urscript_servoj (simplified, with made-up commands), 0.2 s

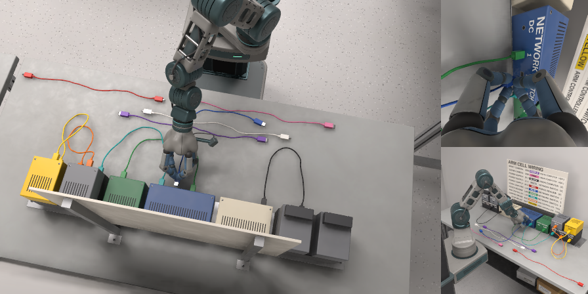R joints -54 88 30 123 -24 -12 15, 622 -22 59, 70 0 -71, 49 -72 49, 9, tips 0 -19 155, 9 0 151, 0 8 151, -20 0 156. Torso joints 581. Base. Camera 927 152 1248, -33 -5 -94, -17 98 1
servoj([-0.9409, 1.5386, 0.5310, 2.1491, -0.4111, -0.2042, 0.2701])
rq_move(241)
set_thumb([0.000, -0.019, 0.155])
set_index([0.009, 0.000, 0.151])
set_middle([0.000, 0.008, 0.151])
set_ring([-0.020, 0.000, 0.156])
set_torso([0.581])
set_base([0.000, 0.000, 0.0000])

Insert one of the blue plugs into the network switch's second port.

servoj([-0.9463, 1.5330, 0.5289, 2.1486, -0.3976, -0.2079, 0.2824])
rq_move(255)
set_thumb([0.000, 0.003, 0.142])
set_index([-0.014, 0.000, 0.134])
set_middle([0.000, -0.014, 0.134])
set_ring([0.016, 0.000, 0.131])
set_base([0.000, 0.000, 0.0002])
